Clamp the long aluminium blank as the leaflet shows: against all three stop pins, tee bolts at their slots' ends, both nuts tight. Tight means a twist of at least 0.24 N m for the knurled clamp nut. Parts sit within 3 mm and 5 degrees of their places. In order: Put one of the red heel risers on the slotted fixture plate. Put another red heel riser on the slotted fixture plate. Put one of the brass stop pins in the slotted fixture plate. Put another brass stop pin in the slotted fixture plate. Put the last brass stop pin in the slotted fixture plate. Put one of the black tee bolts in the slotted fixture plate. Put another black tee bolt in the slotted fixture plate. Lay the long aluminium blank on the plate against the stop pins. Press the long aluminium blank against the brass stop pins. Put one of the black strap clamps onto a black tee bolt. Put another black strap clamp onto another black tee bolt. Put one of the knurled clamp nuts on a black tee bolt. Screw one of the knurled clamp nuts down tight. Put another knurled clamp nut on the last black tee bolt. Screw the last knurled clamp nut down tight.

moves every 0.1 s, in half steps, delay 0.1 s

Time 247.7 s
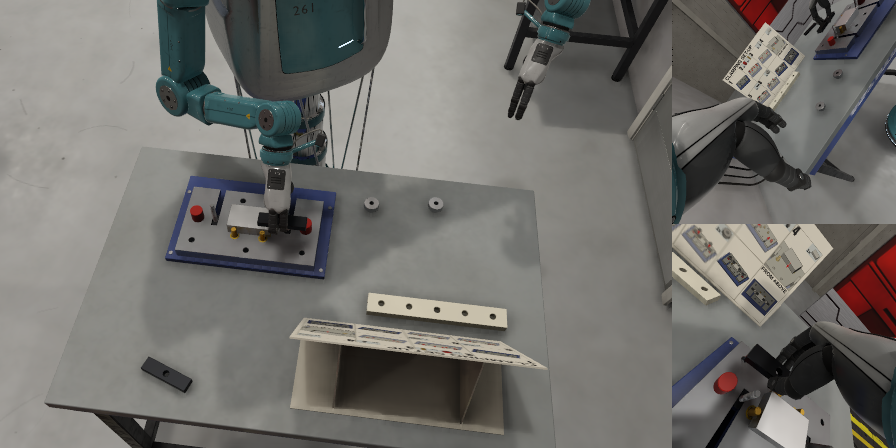C557 R482761427500600500488500401023t515527624i521565626m504566625e427734492 L612734491501600500541500591083t515502625i521405626m504404625e617663579

R506504529
R504504522
R502502511
hold
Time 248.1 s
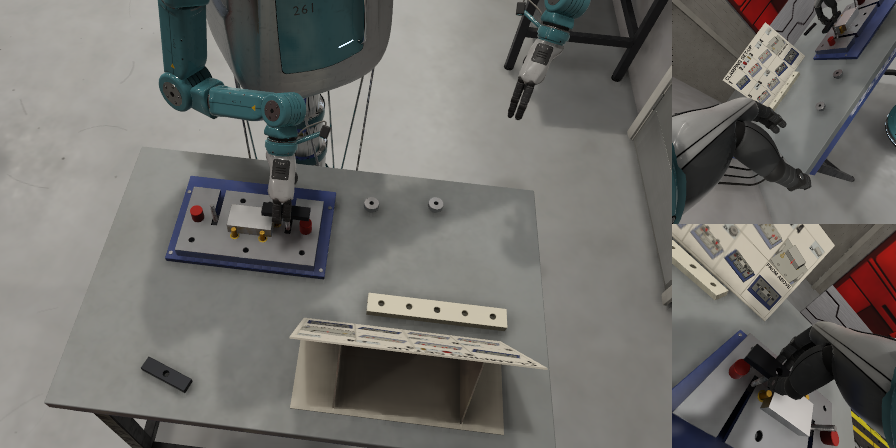C557 R483762433500600500488500401023t515527624i521565626m504566625e426734495 L612734491501600500541500591083t515502625i521405626m504404625e617663579

hold
R500500500
R500502500
R499502502
R499502502
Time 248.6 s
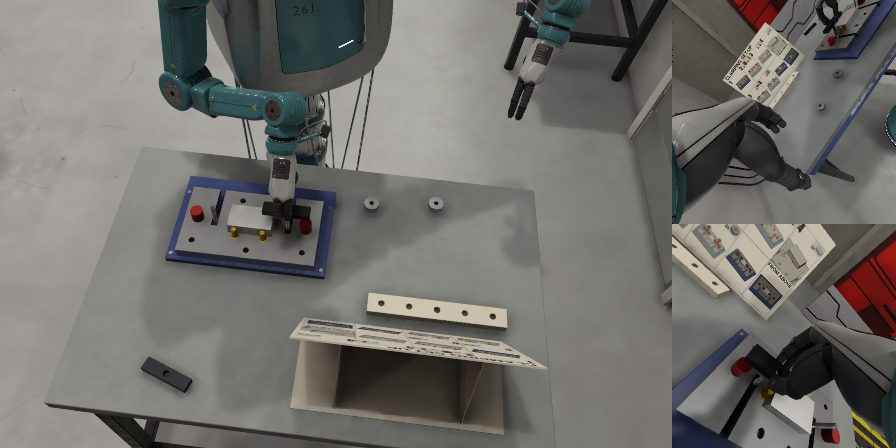C557 R483763433500600500488500401023t515527624i521565626m504566625e426734496 L612734491501600500541500591083t515502625i521405626m504404625e617663579

hold
R500502500
hold
R500502500
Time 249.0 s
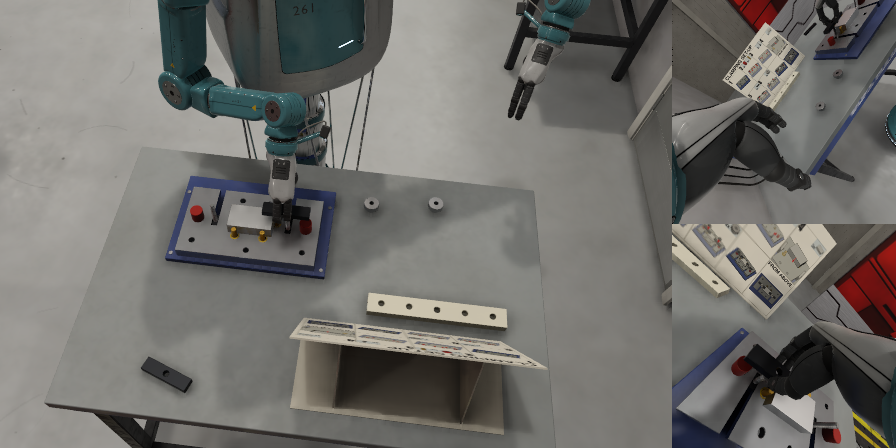C557 R483764433500600500488500401023t515527624i521565626m504566625e426734496 L612734491501600500541500591083t515502625i521405626m504404625e617663579

hold
R500502500
R500504500
R499506502
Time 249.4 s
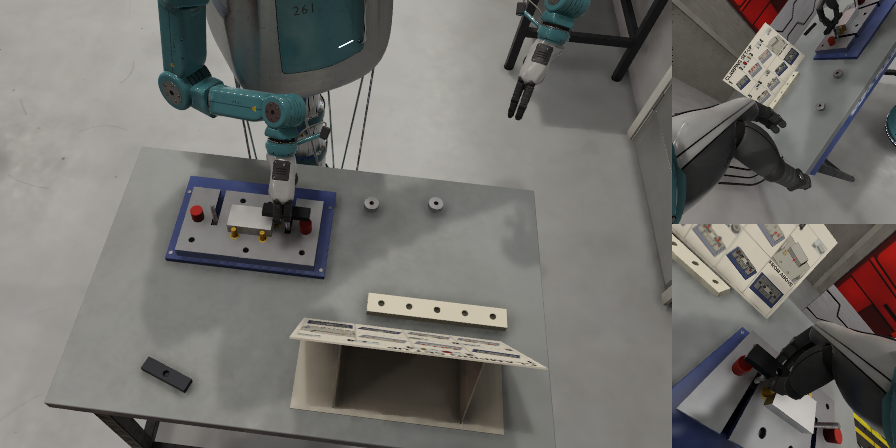C557 R483764433500600500488500401023t515527624i521565626m504566625e426734496 L612734491501600500541500591083t515502625i521405626m504404625e617663579

R499506502
R500506500
R500508500
R500510500e492498497
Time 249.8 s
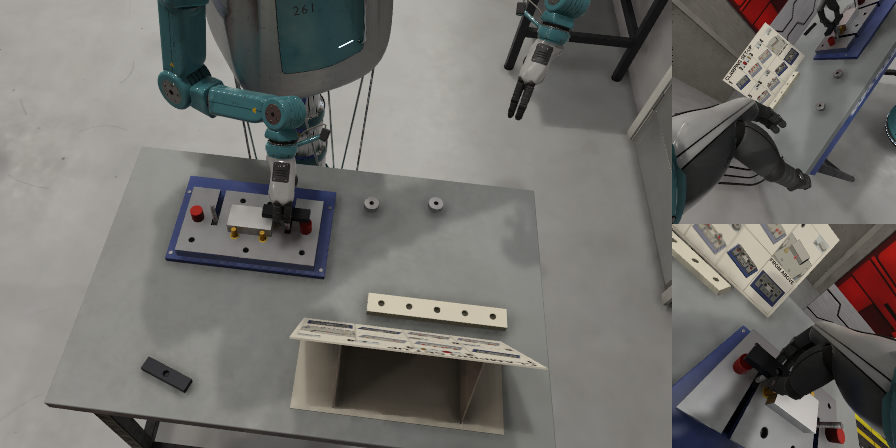C557 R483766433500600500488500401023t515527624i521565626m504566625e425734497 L612734491501600500541500591083t515502625i521405626m504404625e617663579

R500510500
R500508500
R500508500
R500508500
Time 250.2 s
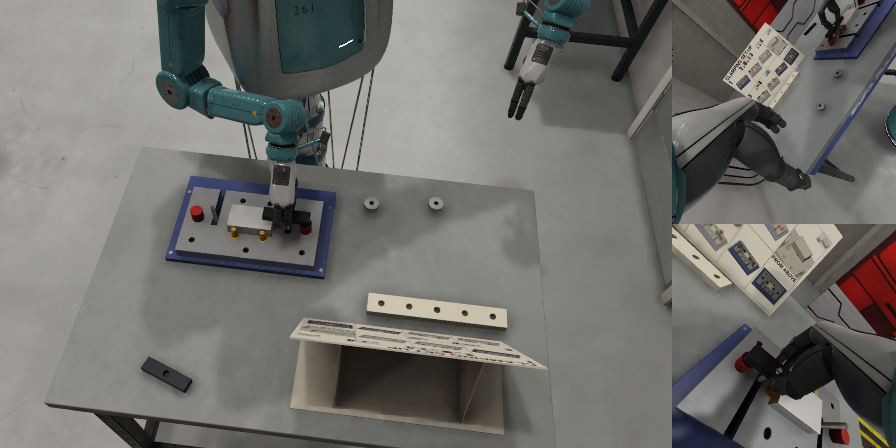C557 R483769433500600500488500401023t515527624i521565626m504566625e425734496 L612734491501600500541500591083t515502625i521405626m504404625e617663579

R500508500
R500506500
hold
R500502500
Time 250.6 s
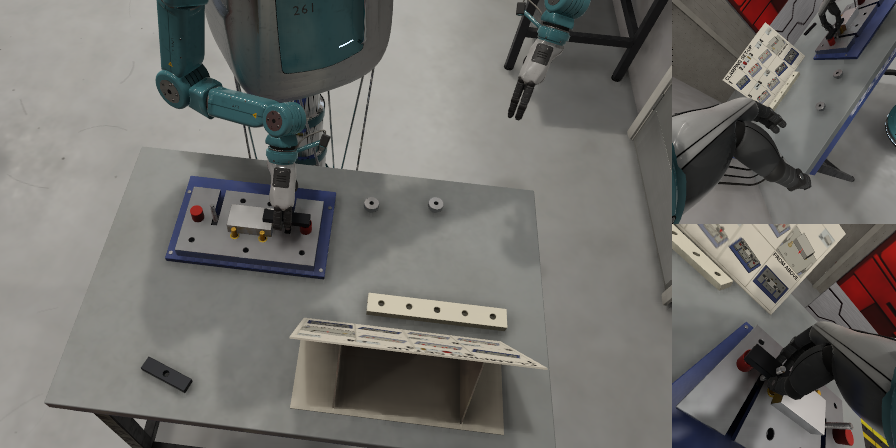C557 R483770433500600500488500401023t515527624i521565626m504566625e425734497 L612734491501600500541500591083t515502625i521405626m504404625e617663579

hold
R500502500
R500502500
R500502500
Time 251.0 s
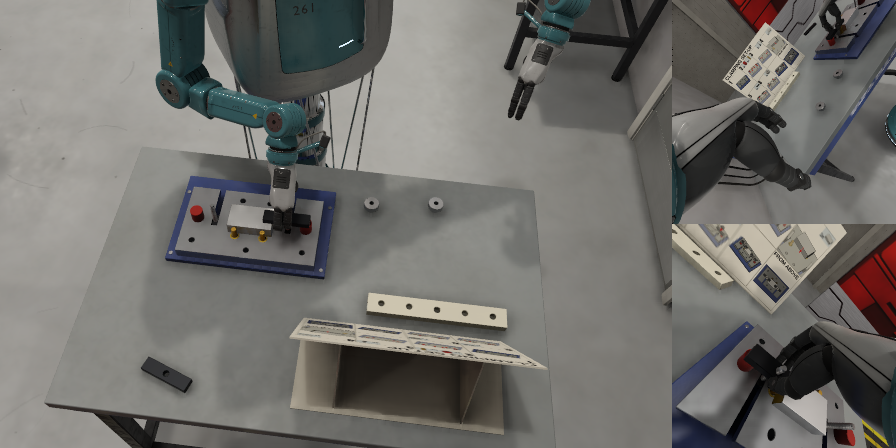C557 R483771433500600500488500401023t515527624i521565626m504565625e424734497 L612734491501600500541500591083t515502625i521405626m504404625e617663579

R500504500
R500498500
Rt501515496m501494498
hold
hold
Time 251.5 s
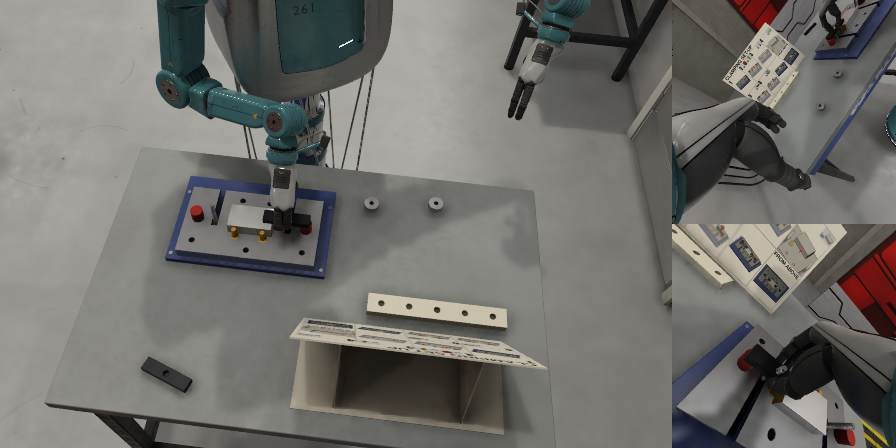C557 R483771433500600500488500401023t515527624i521565626m505565625e425734497 L612734491501600500541500591083t515502625i521405626m504404625e617663579

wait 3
R502500501
R502502501
R500502500
R500504500t501512497i500492497m500495498
Rt500504499i500497499m500498499
R500504500t500499500i500501500m500501500
Rt500499500i500502500m500502500
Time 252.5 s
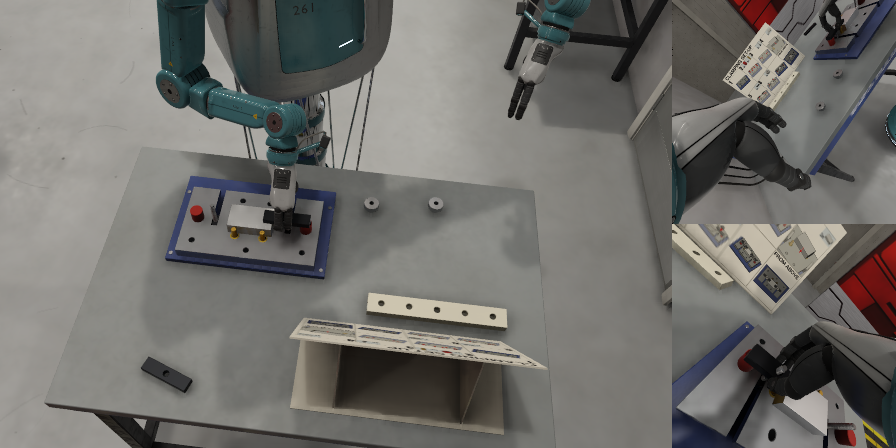C557 R483771433500600500488500401025t515526624i521565625m505566625e425734497 L612734491501600500541500591083t515502625i521405626m504404625e617663579

Rt500499500i500502500m500502500
Rt500498500i500502500m500503500
Rt500495500i500506500m500505500
Rt500490500i500511500m500510500
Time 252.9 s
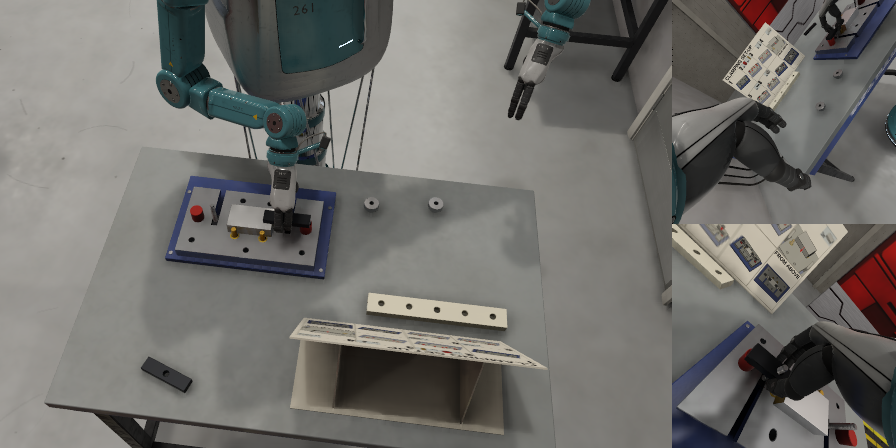C557 R483771433500600500488500401031t515523624i521569625m505570625e425734497 L612734491501600500541500591083t515502625i521405626m504404625e617663579

Rt500490500i500511500m500511500
hold
hold
hold
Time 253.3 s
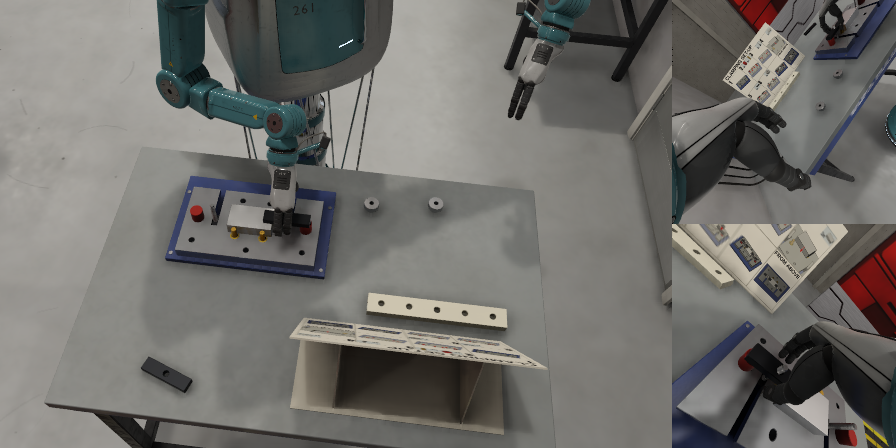C557 R483771433500600500488500401052t515513624i521580625m505581625e425734497 L612734491501600500541500591083t515502625i521405626m504404625e617663579

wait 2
R500488500
R500474500
R500456500
R497448498
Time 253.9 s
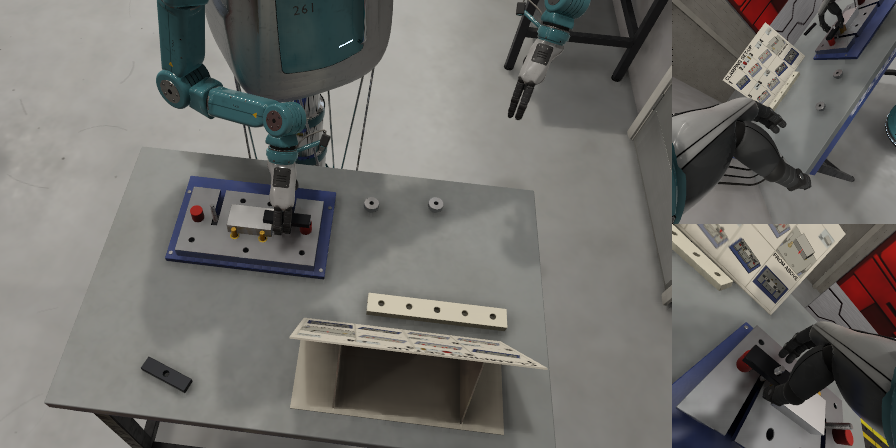C557 R483768433500600500488500401052t515513624i521580625m505581625e425734496 L612734491501600500541500591083t515502625i521405626m504404625e617663579

R481456474500504500500
R464470447500506500500
R451486431500508500500
R447498426500508500500e479490460
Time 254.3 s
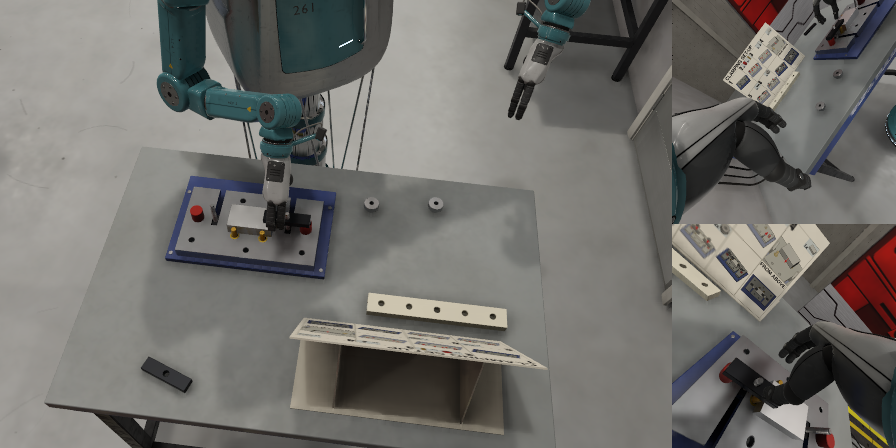C557 R478759426500600500486500401052t515513624i521580625m505581625e424733491 L612734491501600500541500591083t515502625i521405626m504404625e617663579

R446502427500510500500
R446502427500510500500
R446502427500508500500
R446500427498508499500
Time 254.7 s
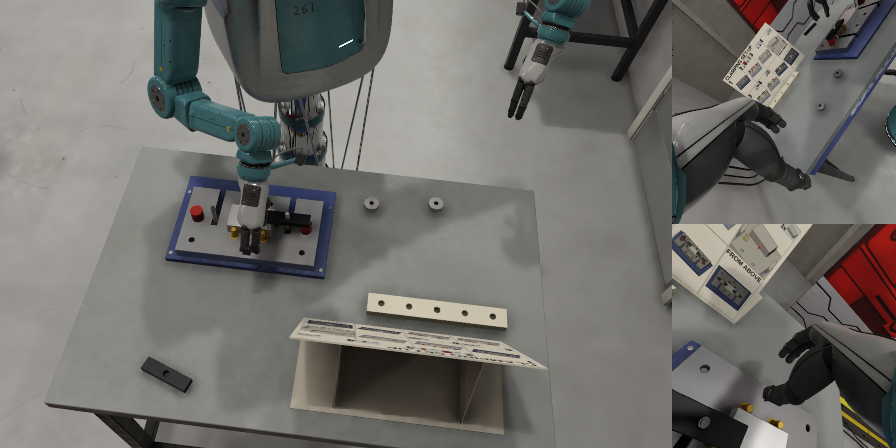C557 R467760410500600501479501402052t515513624i521580625m505581625e421731483 L612734491501600500541500591083t515502625i521405626m504404625e617663579

R446498427497508500500
R448498428499510502500e486484458
R449498427500510500500
R450500425500508500500
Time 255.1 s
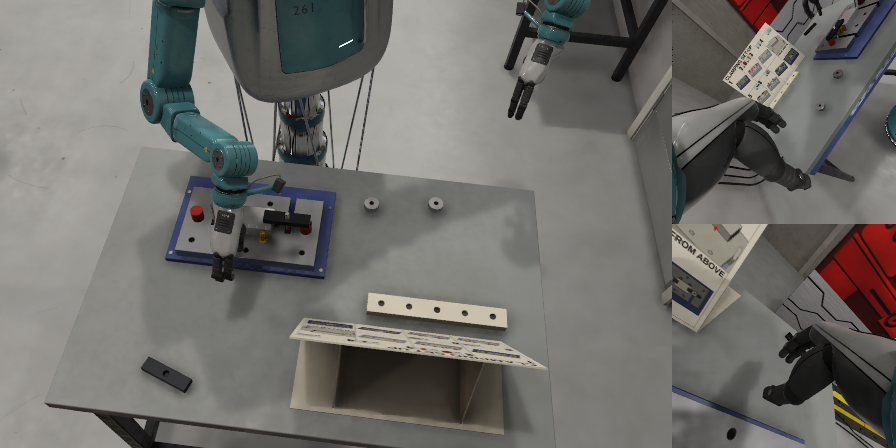C557 R456760395500600500472500404052t515513624i521580625m505581625e418727474 L612734491501600500541500591083t515502625i521405626m504404625e617663579

R450498425498508499500
R449496427498510499500
R448498428499508502500
R446500427499508502500
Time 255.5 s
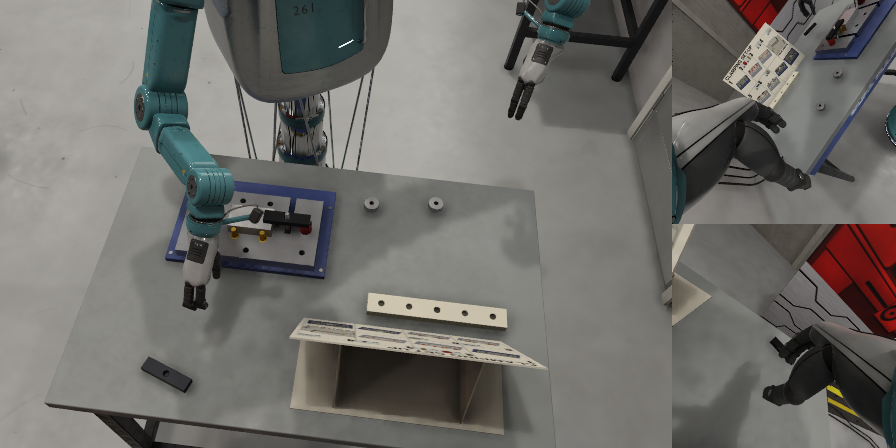C557 R445759379501600500466501406052t515513624i521580625m505581625e419723464 L612734491501600500541500591083t515502625i521405626m504404625e617663579

R446500427498508499500
R448498431498510499500
R450498435499508502500
R455500439499508502500
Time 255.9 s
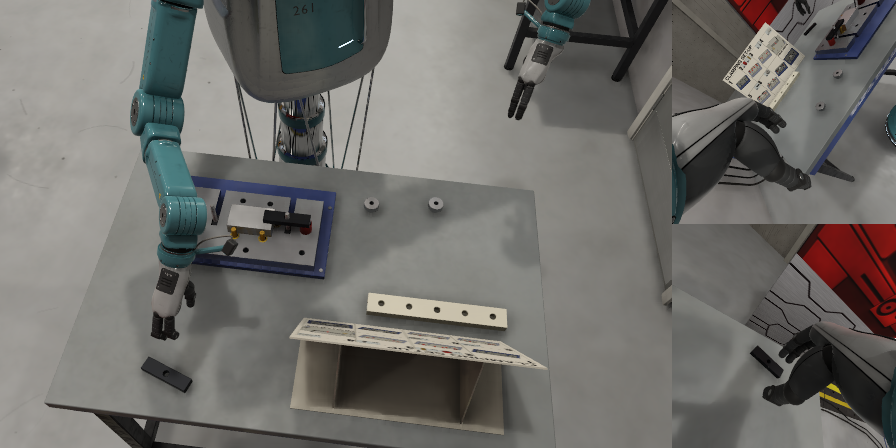C557 R434759364501600500460501408052t515513624i521580625m505581625e420717454 L612734491501600500541500591083t515502625i521405626m504404625e617663579

R465502446
R471500455498506499500
R478500465
R486500475499502502500
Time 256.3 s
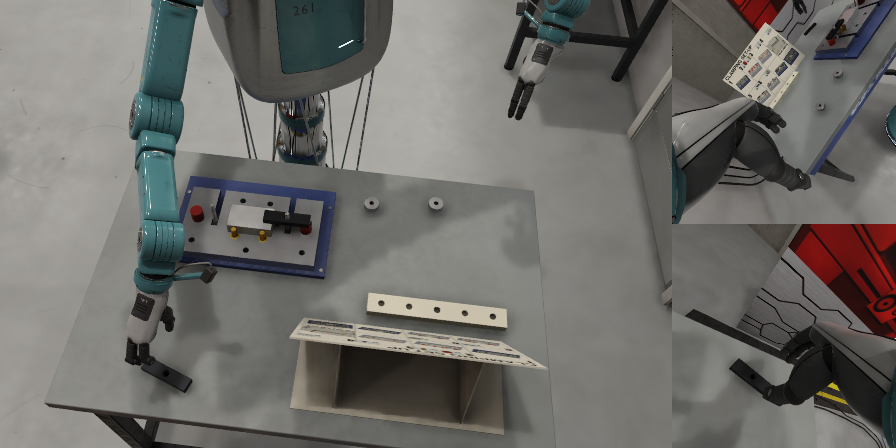C557 R426760352501600500456501410052t515513624i521580625m505581625e423710446 L612734491501600500541500591083t515502625i521405626m504404625e617663579

R492500487
hold
hold
hold
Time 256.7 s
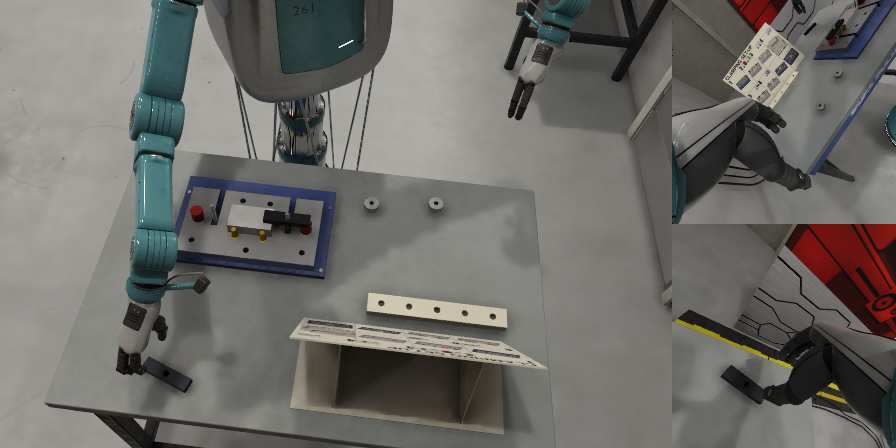C557 R425760350500600500456500410052t515513624i521580625m505581625e423708445 L612734491501600500541500591083t515502625i521405626m504404625e617663579

hold
R500508500e500508500 L500508500e500508500
R500524500e504524501 L500522500e500522500
R500540500e507540500 L500540500e501536498
R501550498e510548500 L500550500e502544497
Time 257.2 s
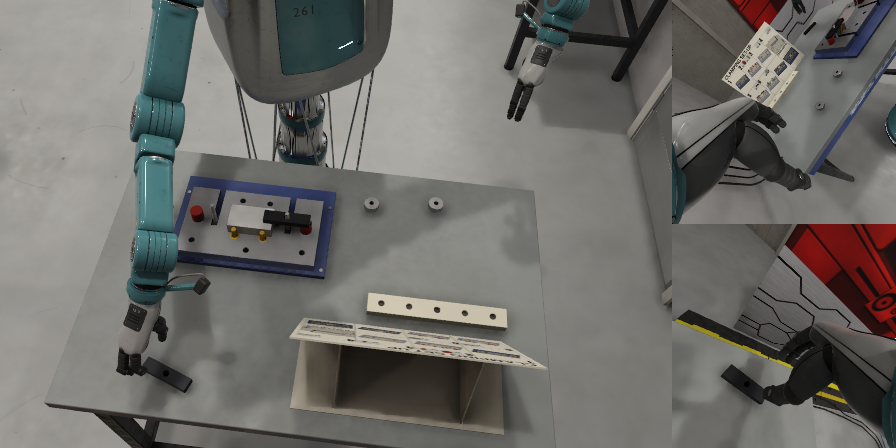C557 R425763351500600500456500410052t515513624i521580625m505581625e424713445 L612737491501600500541500591083t515502625i521405626m504404625e617667579

R501552498e508550499 L500552500e502546497
R500546500e504550501 L500546500e501542498
R500540500e502548501 L500540500e501540498
R500542500500502500500e503548500 L500540500e501538498
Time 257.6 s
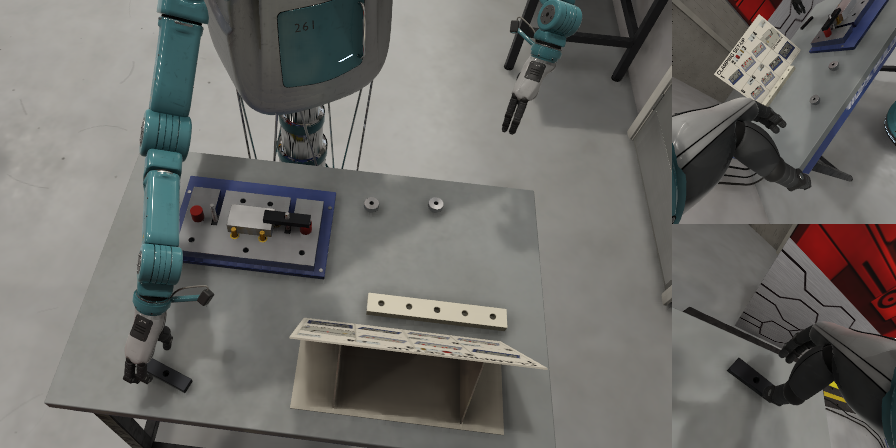C557 R425774350500600500456500410052t515513624i521580625m505581625e425723445 L612749491501600500541500591083t515502625i521405626m504404625e617676579

R500544500e504550501 L500544500e502540497
R500542500e504552501 L501540498e502538497
R500542500e504552501 L500542500e501538498
R500540500e504552501 L500538500e501536498
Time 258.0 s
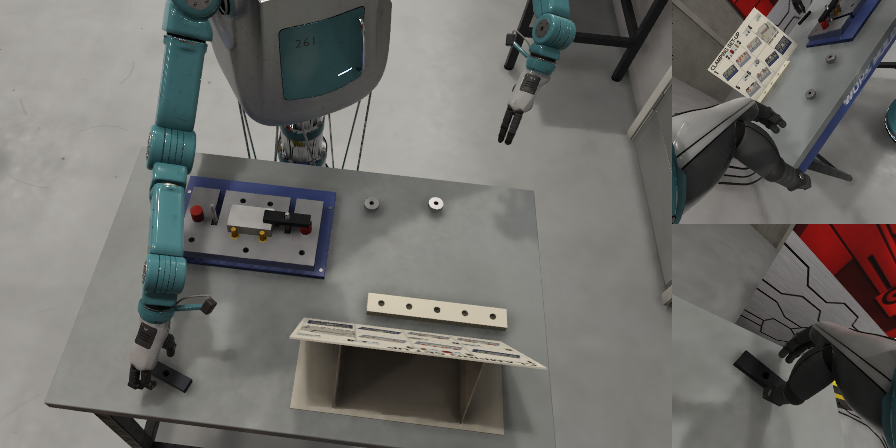C557 R425782350501600500455500411052t515513624i521580625m505581625e426734445 L612757491501600500541500591083t515502625i521405626m504404625e617685578

R500528500e502550501 L499530502e502528501
hold
R500500500
hold
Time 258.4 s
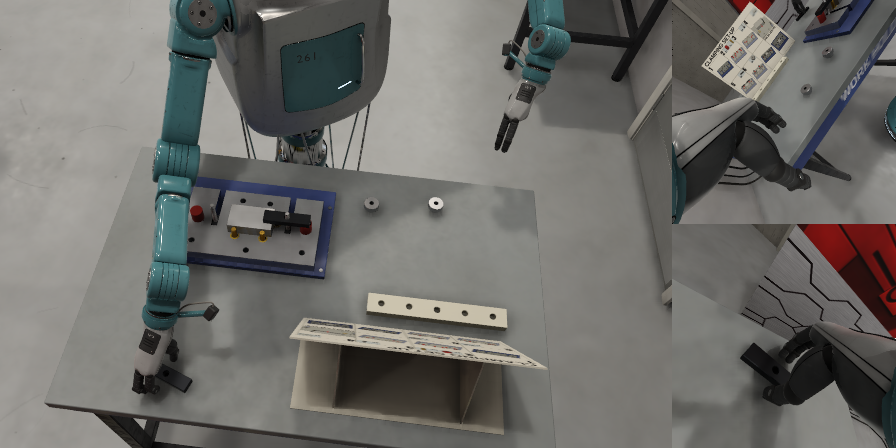C557 R425787350500600500455500410052t515513624i521580625m505581625e427741445 L612761491501600500541500591083t515502625i521405626m504404625e617688579

hold
hold
R503506500t500502500i500499500m499498500
R503508500t500505500i500497500m499499500
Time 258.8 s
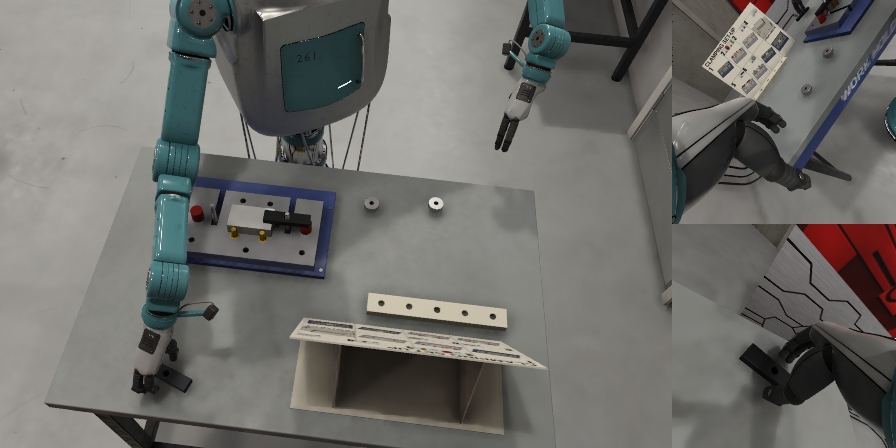C557 R425787350500600500455500410051t515514624i521580625m504580625e427740445 L612762491501600500541500591083t515502625i521405626m504404625e617688578

R506510499t500503500i500498500m500498500 L500500500
R506508499t500503500i500498500
Rt501508499i500495500m500496500
R500502500t500501500i500499500m500499500
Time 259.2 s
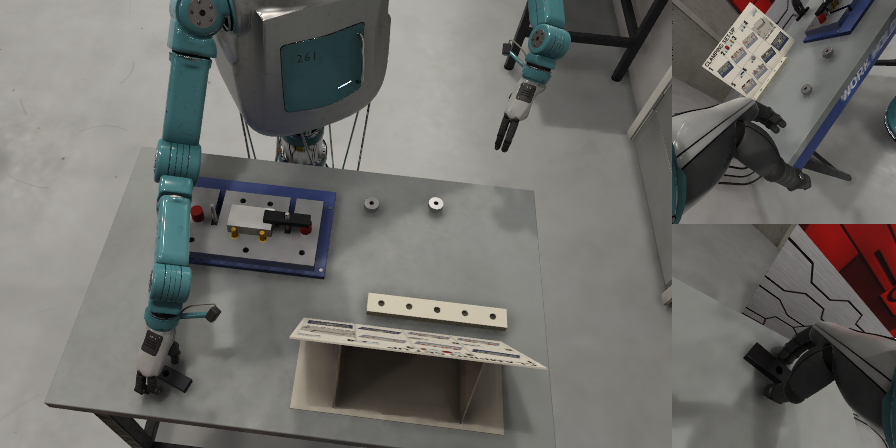C557 R426789350500600500455500411043t515519624i521576625m504578625e427740445 L612761491501600500541500591083t515502625i521405626m504404625e617688578

Rt500506499i500496499m500497499
Rt499500500i500498500m500498500
Rt500503500i500496500m500495500
Rt500502501i500496501
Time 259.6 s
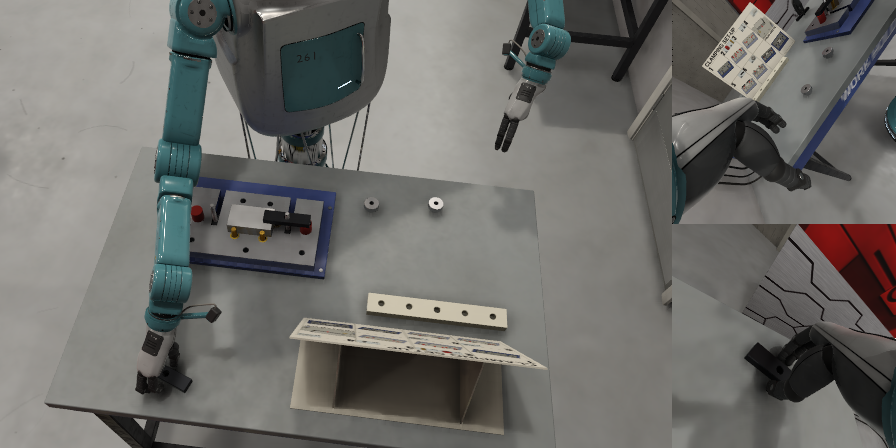C557 R426789350500600500455500411036t515522624i521573625m504574625e427740445 L612761491501600500541500591083t515502625i521405626m504404625e617688578

Rt500503500i500496500m500495500
Rt500504500i500495500m500495500
Rt500504500i500494500
Rt500504500i500495500m500495500
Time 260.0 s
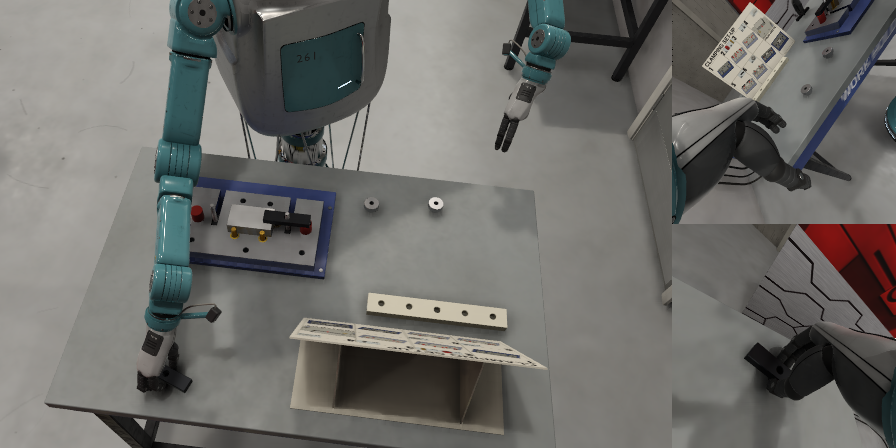C557 R426789350500600500455500411026t515526624i521567626m504568625e427740445 L612761491501600500541500591083t515502625i521405626m504404625e618688578

Rt500504500i500499500m500495500
Rt500501500i500497499m499500500
R500500500t500507498i500494498m500499499
Rt501513496i500490497m500497498
Rt501516495i500488497m501495498
hold
Rt501515496i499489497
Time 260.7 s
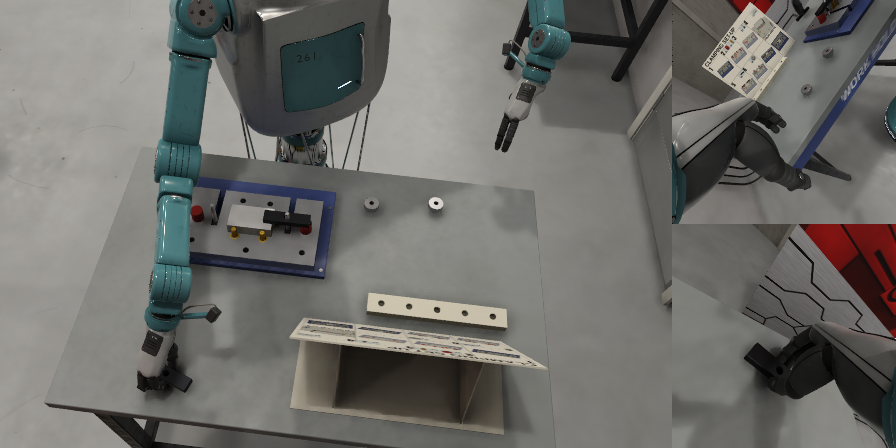C557 R426789350500600500455500411023t516528624i522565625m504566625e427740445 L612761491501600500541500591083t515502625i521405626m504404625e618688578

hold
hold
R500494500 L500496500
R501484498e507488500 L500486500e499488502
R501468498e509472501 L500472500e499476502
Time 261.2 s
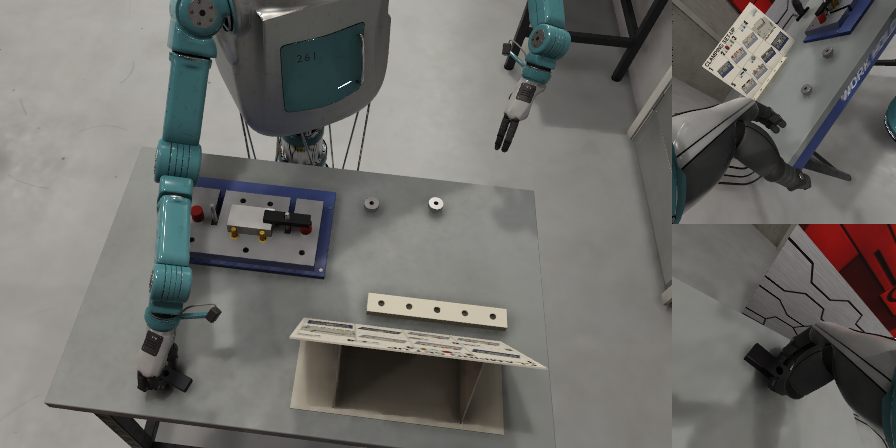C557 R426788350500600500455500410023t515528624i521565625m505566625e428740445 L612760491501600500541500591083t515502625i521405626m504404625e617687579

R500454500498500499500e509458501 L500460503e498466503
R500444503e506452502 L500450503e497462505
R500442500e504450501 L500446500e497460505
R501450498e503452500 L500454500e498464503
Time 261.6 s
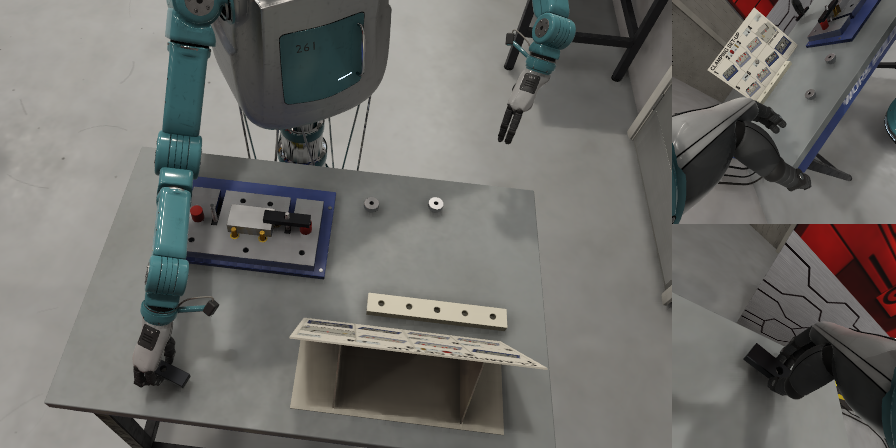C557 R426777350501600499455500410023t515528624i521565625m505566625e429730445 L612750491501600499541500591083t515502625i521405626m504404625e617679579

R500458500e503454500 L500460500500500500500e499466502
R500458500e504454501 L500460500e499466502
R500456500e504454501 L500460500e499466502
R502458501e503454500 L500462500e499468502
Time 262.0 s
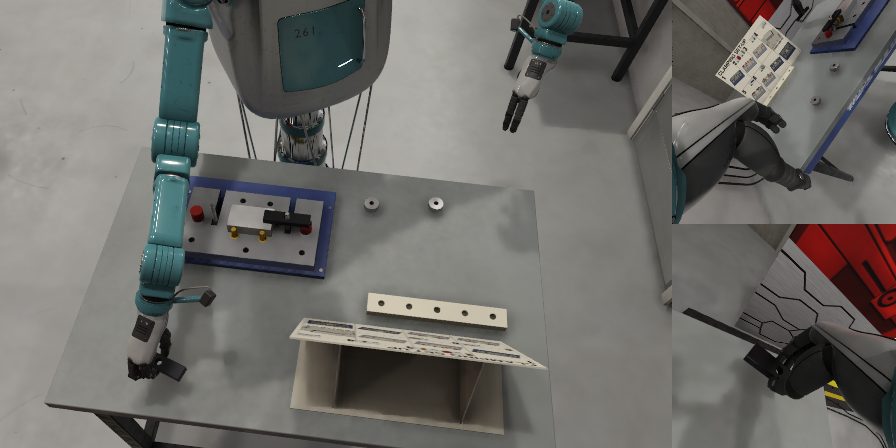C557 R426769350501600499455500411023t515528624i521565625m505566625e430720445 L612742491501600499541500591083t515502625i521405626m504404625e617672580

R500458500e503454500 L500458500e499466502
R500460500e503454500 L500462500e499466502
R500458500e503454500 L500460500e499466502
R500460500e503454500 L500460500e499466502
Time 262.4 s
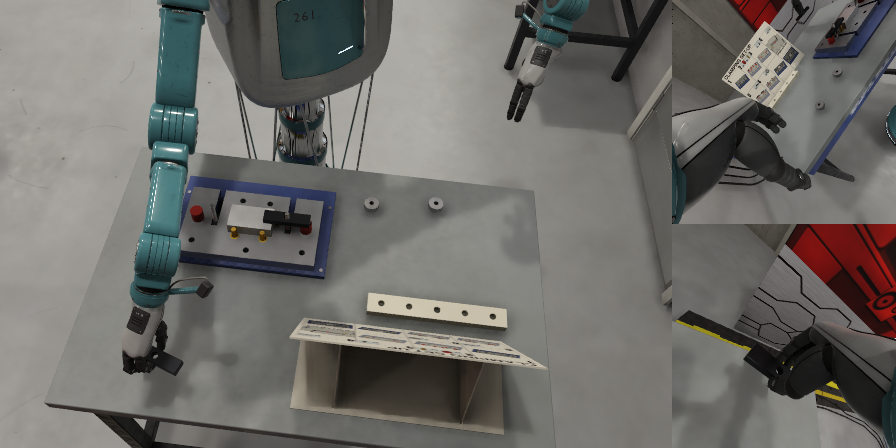C557 R426761350501600500455500411023t515528624i521565625m505566625e431711445 L612734491501600499541500591083t515502625i521405626m504404625e616665580

R500464500e504454501 L502468501e499470502
R502476501e504460501 L502478501e498478499
hold
R500498500
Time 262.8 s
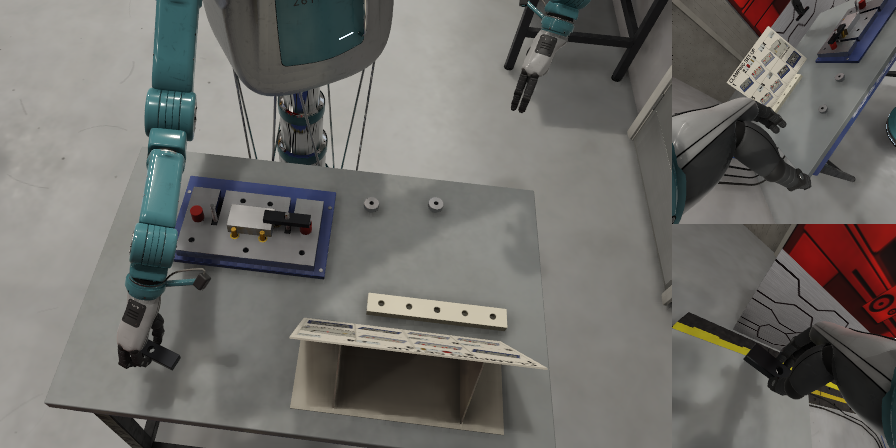C557 R426755350501600499455500411023t515528624i521565625m505566625e431703445 L612728491501600500541500591083t515502625i521405626m504404625e616660580

hold
hold
L500498500
R500496503
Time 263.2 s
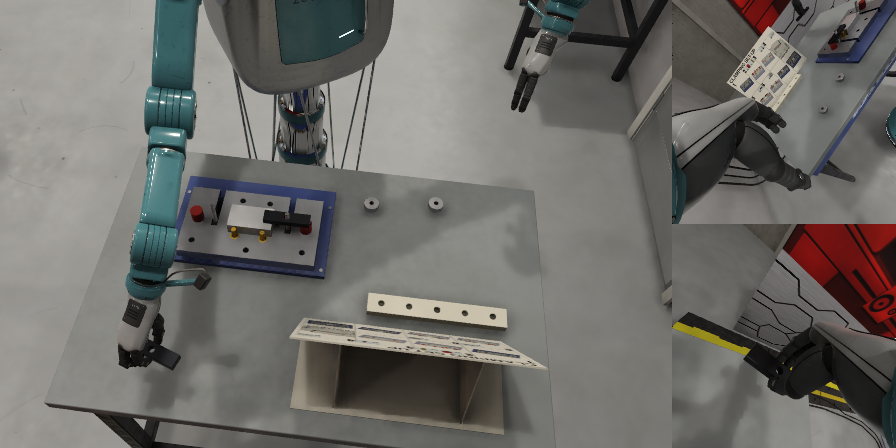C557 R426755350501600499455500410023t515528624i521565625m505566625e431703445 L612728491501600499541500591083t515502625i521405626m504404625e616660580

R501496508500498500500
R503498520
R507502532502496501500
R510504544500494500500
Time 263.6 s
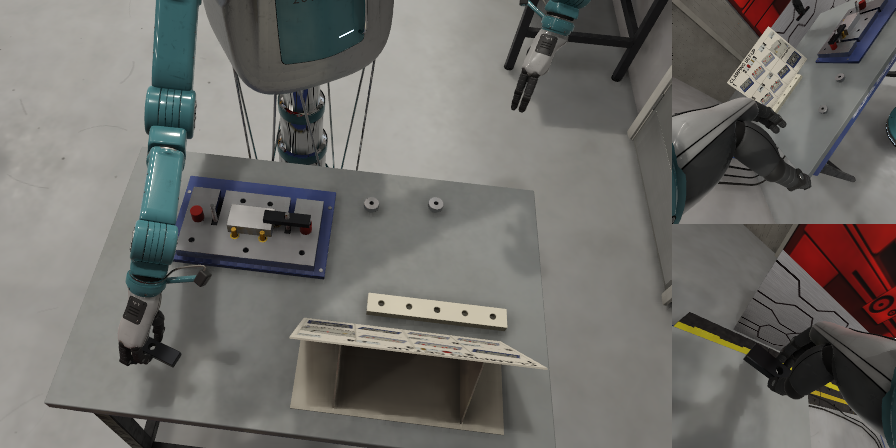C557 R427755353501600500456500410023t515528624i521565625m505566625e430707449 L612728491501600499541500591083t515502625i521405626m504404625e616660580

R509504556500494500500t503515496
R509504563500494500500
R510504566500492500500
R512504565502492501500
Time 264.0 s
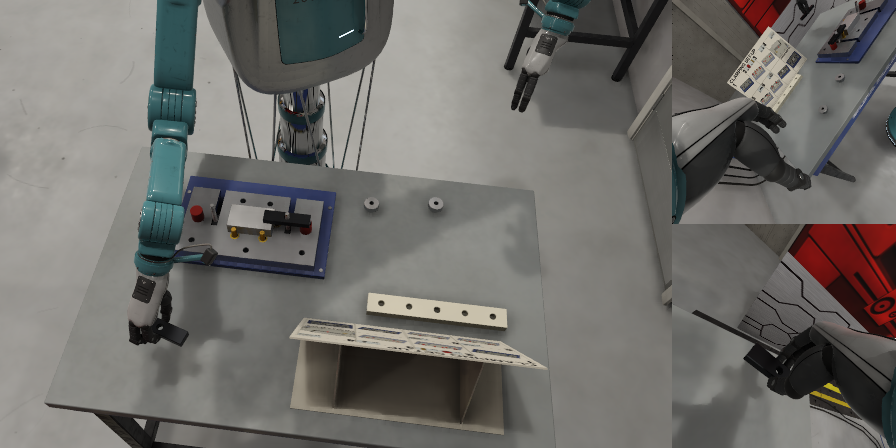C557 R429756365500600499461499408023t516528624i521565625m505566625e427716461 L612728491501600499541500591083t515502625i521405626m504404625e616660580

R512504565502494501500
R511502564501494498500
R511502567501492498500
R511502567502492501500
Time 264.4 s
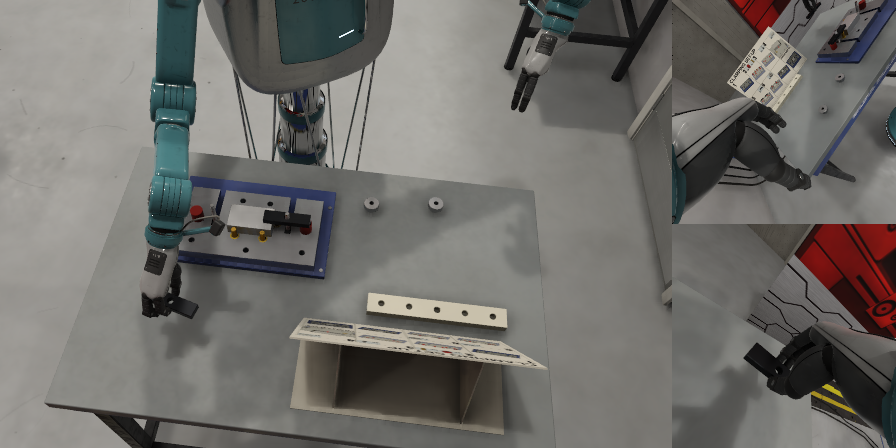C557 R431757378501600499466500406023t516528624i521565625m505566625e424722474 L612728491501600499541500591083t515502625i521405626m504404625e616660580

R512502565502492501500
R512502565501492498500
R512502565501492498500
R512502565502494501500
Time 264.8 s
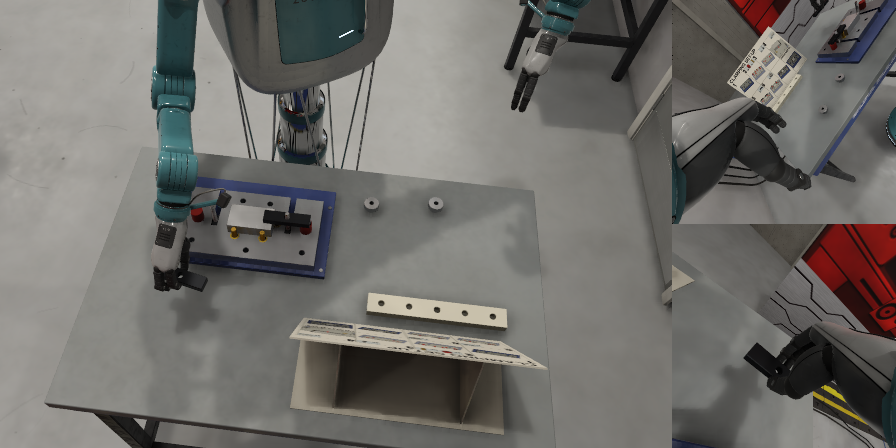C557 R434758393501600500471500404023t516528624i521565625m505566625e422726487 L612728491501600499541500591083t515502625i521405626m504404625e616660580

R512502565502494501500t500515496
R511502567500492500500e475502559
R511502567500492500500e462494556
R511502567500492500500
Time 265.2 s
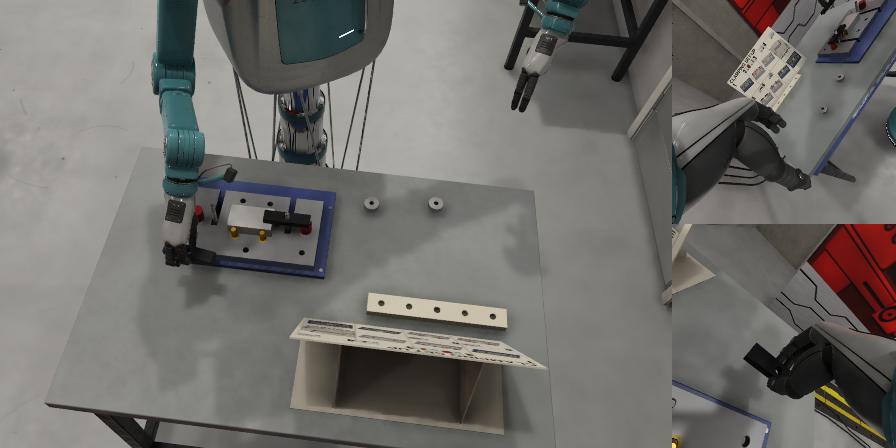C557 R436759409500600500477500403023t516528624i521565625m505566625e417726500 L612728491501600499541500591083t515502625i521405626m504404625e616660580

R512504565503492500500
R512504565503492500500e478490555
R513504564500494500500e468484551
R512504563500494500500e463480548
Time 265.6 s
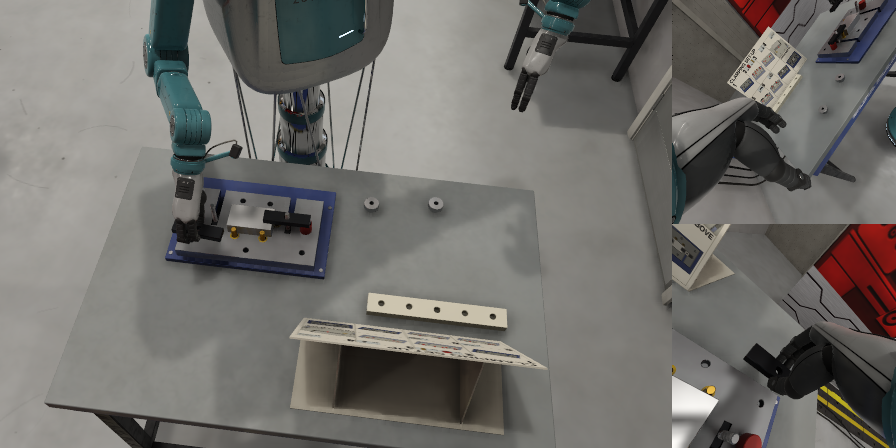C557 R439759421500600500482500402023t516528624i521565625m505566625e412724512 L612728491501600499541500591083t515502625i521405626m504404625e616660580

R510504559500492500500
R506504553503492500500
R506506546
R505508538500500500500
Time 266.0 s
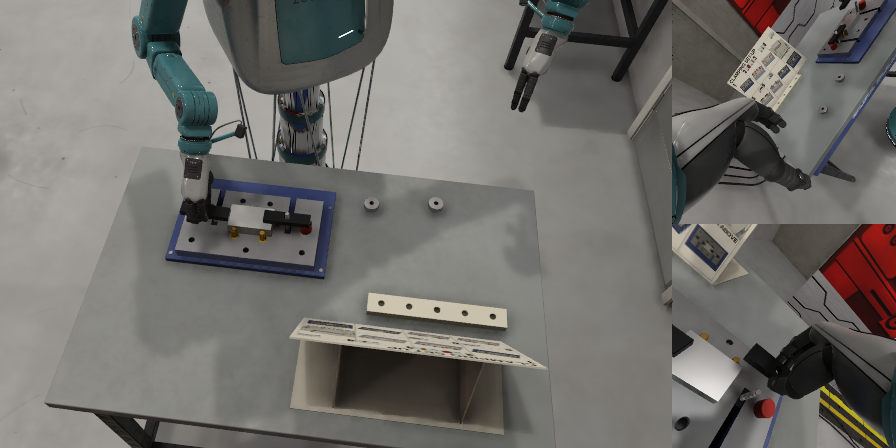C557 R440761433500600501487501401023t515528624i521565625m505566625e408720521 L612728491501600499541500591083t515502625i521405626m504404625e616660580

R505508528e491488523
R503506520
hold
R500500503
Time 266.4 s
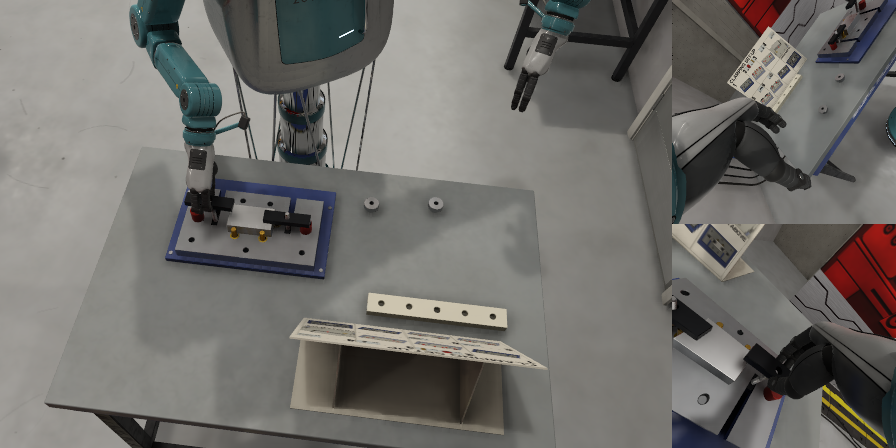C557 R441762438500600500487500401023t515528624i521565625m505566625e407718525 L612728491501600499541500591083t515502625i521405626m504404625e616660580

hold
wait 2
R502498501500498500500
R503500500
R503500500500498500500
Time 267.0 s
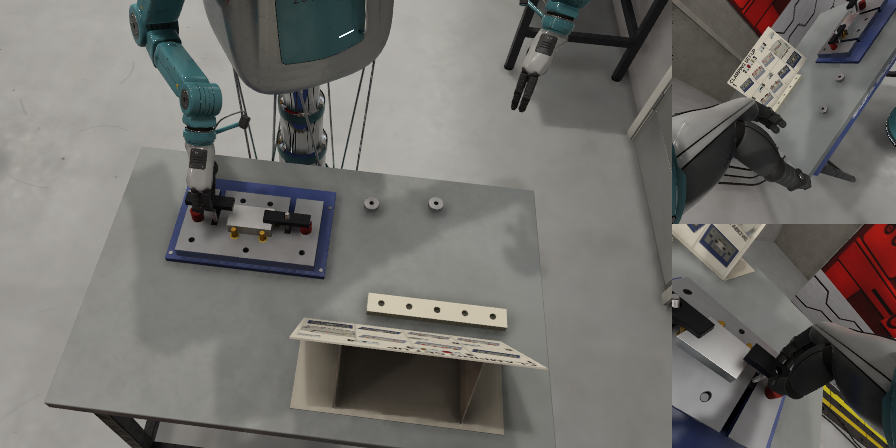C557 R441763438500600500487500401023t515528624i521565625m505566625e407718525 L612728491501600499541500591083t515502625i521405626m504404625e616660580

R503500500
R502500501
R500502500
hold
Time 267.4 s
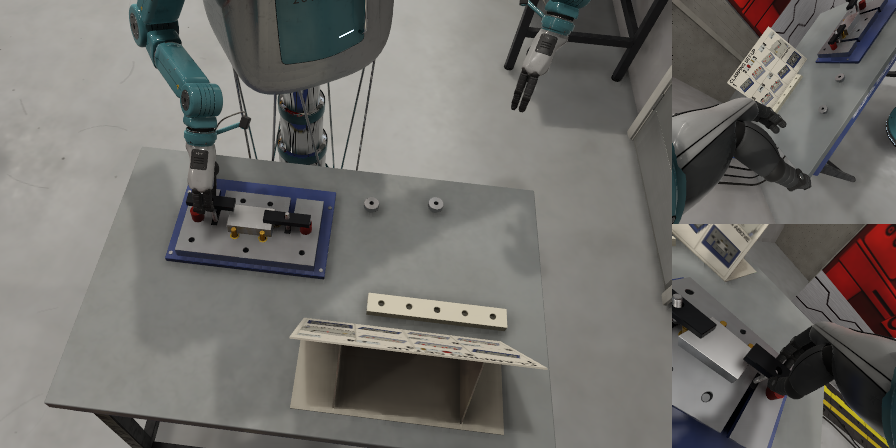C557 R442763438500600500488500401023t515528624i521565625m505566625e407718525 L612728491501600499541500591083t515502625i521405626m504404625e616660580

R500502500
hold
R500502503
R500502503
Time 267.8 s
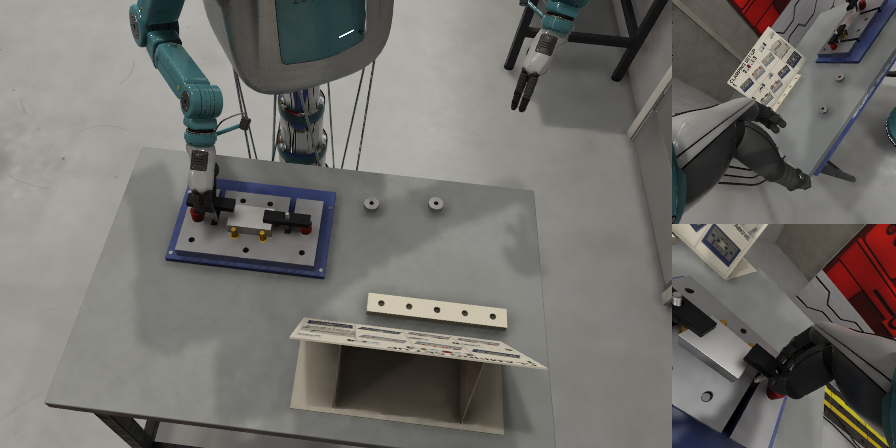C557 R442764438500600500488500401023t515528624i521565625m505566625e407718525 L612728491501600499541500591083t515502625i521405626m504404625e616660580

R500504500
R500504500e492498494
R500504500
R500506500
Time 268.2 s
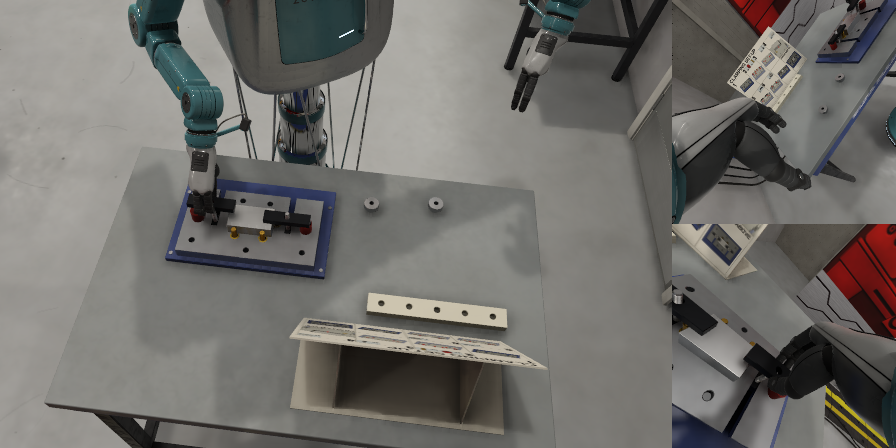C557 R442765438500600500488500401023t516528624i521565625m505566625e406718525 L612728491501600499541500591083t515502625i521405626m504404625e616660580

R500508500
R500508500
R500508500
R500510500
